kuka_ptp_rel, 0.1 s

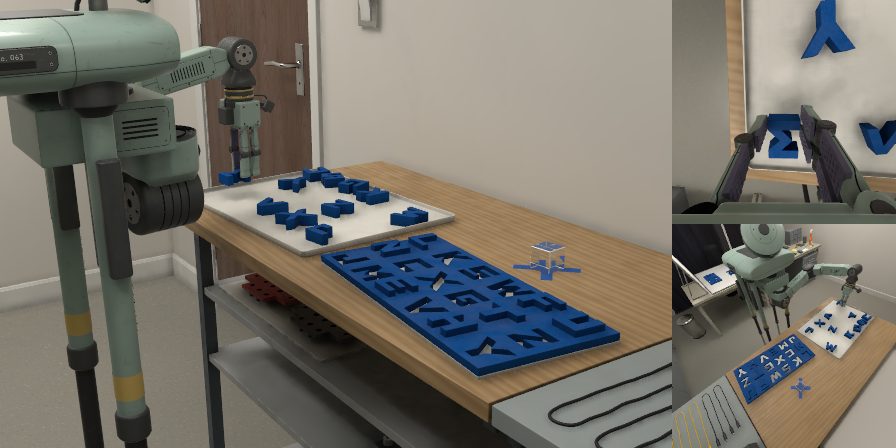R joints -99 103 77 95 75 102 -7, 554 388 67, 0 0 -100, 14 -99 0, 40. Torso joints 541. Base. Camera -225 -1324 517, 49 82 -30, 86 -52 -2

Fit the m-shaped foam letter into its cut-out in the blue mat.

PTP_REL {A1 -0.10, A2 0.14, A3 -0.30, A4 0.44, A5 -0.27, A6 0.14, A7 0.06}
GRIP(38.9)
